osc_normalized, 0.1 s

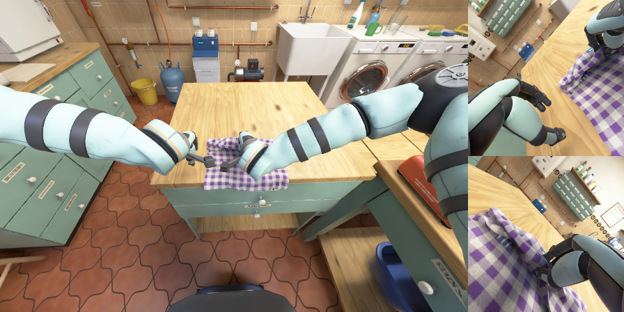R 591 -59 839, 37 1 -93, 93 0 37, 0, tips 15 39 102, 19 47 105, 4 43 104. L 522 95 890, 14 0 -99, -99 -1 -14, 40, tips 13 -13 104, 18 -65 105, 3 -66 105. Base. Head -3 34. Camera 222 -4 1240, 64 -4 -77, -5 -100 1

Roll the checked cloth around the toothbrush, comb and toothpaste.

[0.000, 0.000, 0.000, 0.000, 0.000, 0.000, 1.00, 0.000, 0.000, 0.000, 0.000, 0.000, 0.000, 0.000, 0.000, 0.000, 0.000, 0.000, 0.000, 0.000, 0.000, 0.000, 0.02, 0.000, 0.000, 0.000, 0.000, 0.000, 0.000, 0.000, 0.000, 0.000, 0.000, 0.000, 0.000, 0.000, 0.000]
